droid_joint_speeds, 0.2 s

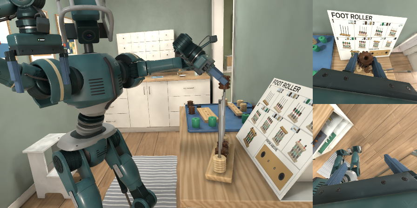R joints 17 120 20 122 -45 102 -142, 259 -326 345, 0 0 -100, 0 -100 0, 110. L joints 94 39 -75 109 -128 97 76, 559 175 286, 71 17 -68, 23 -97 0, 40. Torso joints 403. Base. Camera 807 -593 408, -57 78 -25, 81 58 -7

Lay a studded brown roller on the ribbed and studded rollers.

[-0.01, 0.01, 0.00, 0.00, 0.00, -0.01, 0.00, 0.00, -0.04, 0.01, -0.02, 0.01, -0.04, -0.04, 0.02, 0.72, 0.000, 0.000, 0.000, 0.00]
